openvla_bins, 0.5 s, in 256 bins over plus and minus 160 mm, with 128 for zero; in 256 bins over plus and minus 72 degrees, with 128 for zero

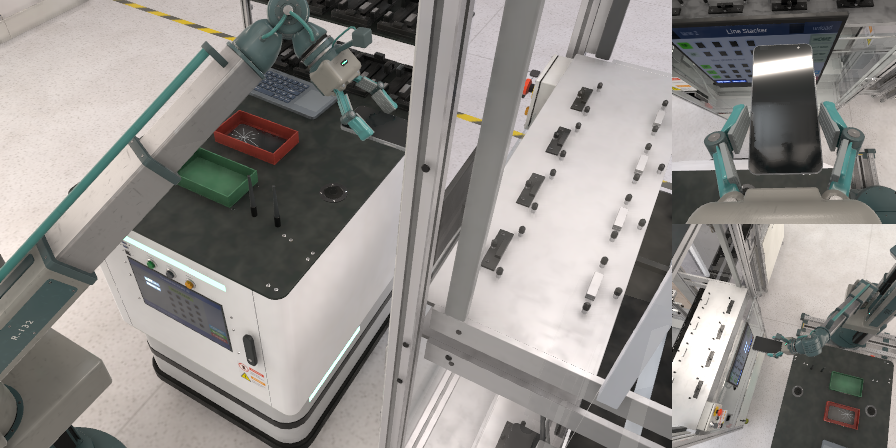R 72 -178 1032, 66 73 17, -51 61 -61, 74. Base. Camera 954, -1 -71 -71

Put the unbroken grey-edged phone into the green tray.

55 117 186 130 126 130 158 128 128 128
